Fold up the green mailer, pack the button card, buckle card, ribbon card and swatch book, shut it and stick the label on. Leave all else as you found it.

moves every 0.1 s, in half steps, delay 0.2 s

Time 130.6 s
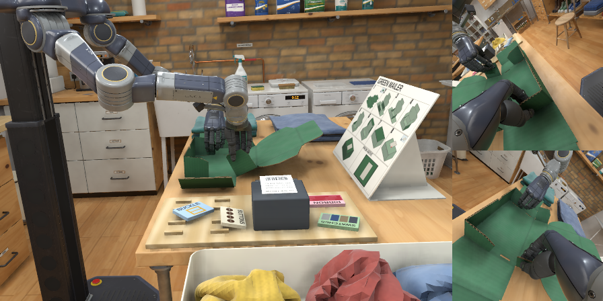C516 R500589540499600499506501600001t515536625i521551626m504552625r488552622l473553609e429529499 L480600601493600500503500600000t515459624i522447625m506447626r488452620l473451610e427544674

Rt504530486i498484492m501493496r501495498
Ri497483492m500493497l501498499
Rr501495497
Rr501494497
R500498498m501494497r501495497
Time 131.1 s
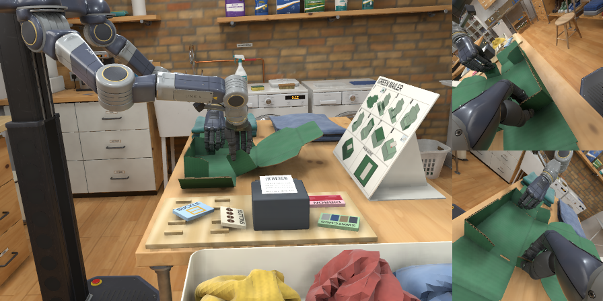C516 R500589540499600499506501600000t515537624i520549625m504550624r487550622l472549609e429529499 L480600601493600500503500600000t515459624i522447625m506447626r488452620l473451610e427544674

hold
Lt505473487m500517490
hold
Lm501516491
R494500499499502494500 Lm502513493
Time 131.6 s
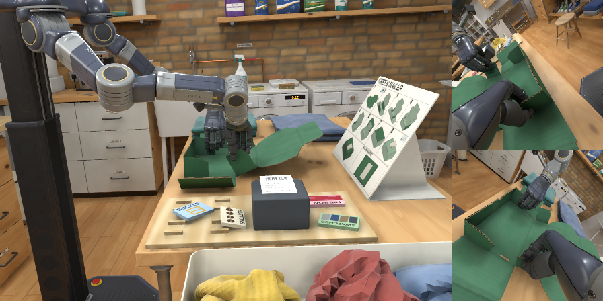C516 R500589540498600499506501600000t516537624i522549625m504550624r488550622l472548609e429529499 L480600600493600500503500600000t515459624i522447625m503447626r488452620l473451610e427544674

R484500501499502486500
R476502501500500478500 Lm504511494
R473504499498500472500
R474506501498500468500 Lm503513493
R472508503497500466500 Lm501516491
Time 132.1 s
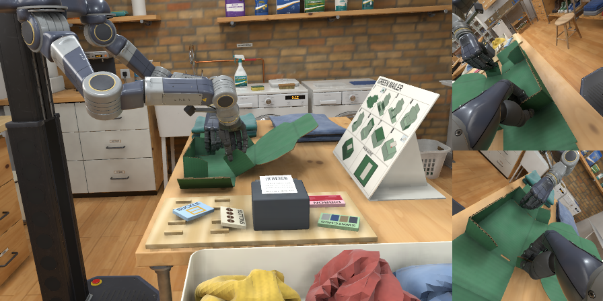C516 R497590540512599498506501600000t516537624i522549625m504550624r488550622l472548609e422533494 L480600600493600500503501600000t516459624i522447625m503446626r488453620l473451610e427544674

R474512503497500466500e428540488
R476514503497500466500e428538496
R476514501497500466500e426542507 Lm502515492
R478516500497500466500e425544515
R478518500497498466500i497482492r500496498l502500500 Lt503474487m501517490
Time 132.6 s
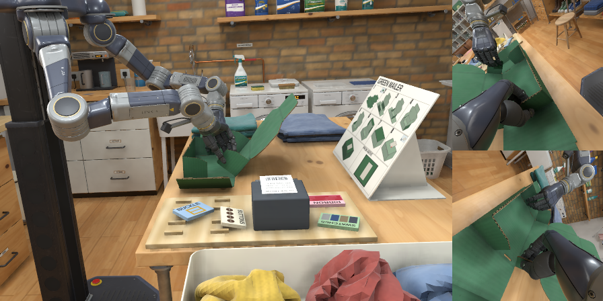C516 R492592540544590496507501600000t516537624i522549625m504550624r488550621l472548609e402545489 L480600601493600500503500600000t516459624i522447625m503446626r488453620l473451610e427544674

R480520500497498466500 Lm497520488
R482522502498500468500 Lm499519489
R484522501498500470500 Lm502515492
R486522501500500478500
R488522500500500490500i499483492l499500500 Lm503512494
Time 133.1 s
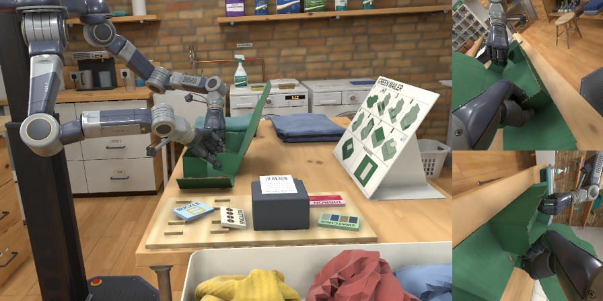C516 R487595541570571495506501600000t515537624i520549625m504550624r487550621l473549609e380556497 L480600601493600500503500600000t515459624i522448625m503447626r488453620l473451610e427544674

R490524500 L500512502
R489526498
R491524498
hold
hold
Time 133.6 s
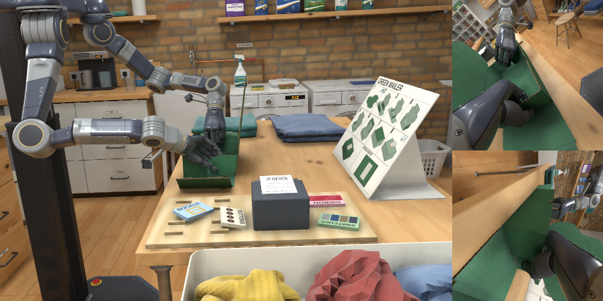C516 R485599541577564495506501600000t514537624i520549625m504550624r487549621l472549609e372560503 L480600601493600500503501600000t515459623i522447625m501447626r488453620l473451610e427544673

hold
R500514498 Lm504513493
R500520498
R499522496
R501522496 Li498511495m504514492
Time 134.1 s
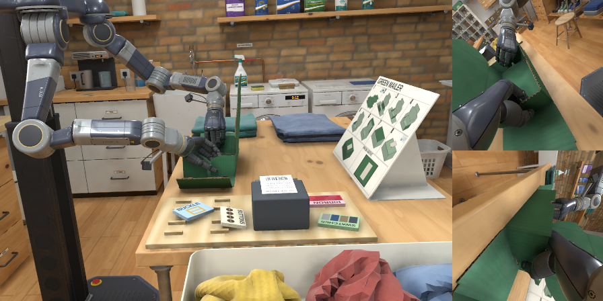C516 R485600541577564495506501600000t514537624i520549625m504550624r487549621l472549609e372561504 L480600601493600500503501600000t515459623i522447625m501447626r488453620l473451610e427544673

R501522496
R501522494
R501522494t506529487r501497499l499499500
Rt504529487l501499500 Li500512495
hold
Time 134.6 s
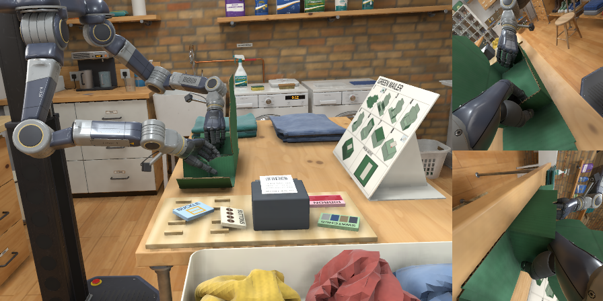C516 R484601541576565494507501600000t514537624i520549625m504550624r487549621l472549609e372561504 L479600601493600500503501600000t515459623i520447625m501447626r488453620l473451610e427544673

hold
R501524496 L500500500t502486495i499506497m502508496
R501526496 L498498502t499500500i499500500m500501500
R501526494 Lt500501500i499499500m500498500r500498500l500499500
L500494502t500502500i500497500m500497500r500497500l500498500
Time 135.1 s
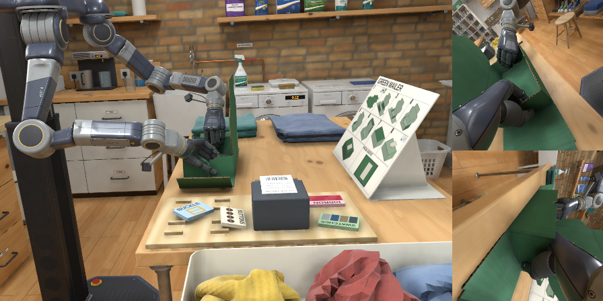C516 R484601541576565494507501600000t514537624i520549625m504550624r487550621l472549609e372561504 L479600601493600500503500600000t515460624i521447625m501447626r488453620l473451610e427544673

L500458500t501503499i500496499m500496499r500496500l500496500
L500422502t501508500i500492500m499489500r499490501l500490500
R501526496 L504416520495498497500t500516500i500484500m499484500r499476501l500474499
L509430543487498494500t500516501i500485501m502490500r499481502l500481500e480488541
L512464571480498490500m502492499r500491501l501491500e454506546
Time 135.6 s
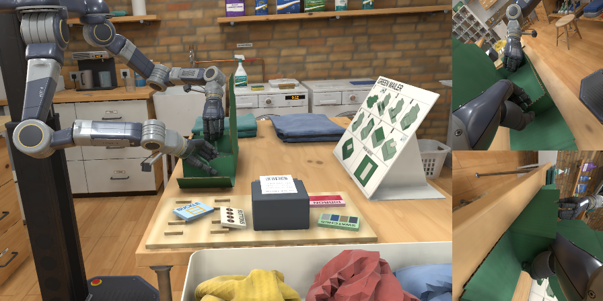C516 R484601541576565494507501600000t513538624i520550625m504550624r487549621l473549609e372561504 L479588602494600500503501600014t515467624i521439625m500437626r488444620l473442610e428542676

L516496591477496486500r501495500l500496499e434524538
L517510597475494485500m502497500e432530526
L517514597475496485500e440524518
L515516597475496487500r500498500e453518511
L514514589477496486500e467512507
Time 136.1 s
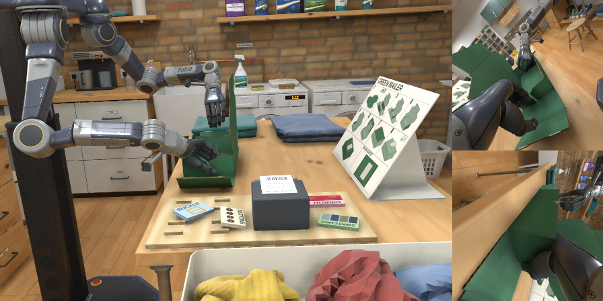C516 R484601541575565494507501600000t513537624i520549625m504550624r487549621l473549609e372561504 L483582624507597478500522598039t515481624i521426625m503426625r488426621l473424609e414545686

L510510553486498491500i500499500
hold
R501528494
hold
hold
